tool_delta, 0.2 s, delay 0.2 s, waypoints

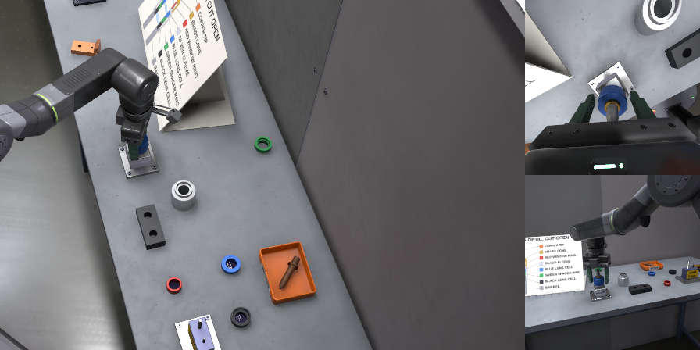R -118 1503 1025, 0 100 -1, -17 -1 -99, 65. Camera 1582, 10 84 53, 99 -12 0

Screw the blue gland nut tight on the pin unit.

R500500499501500467500
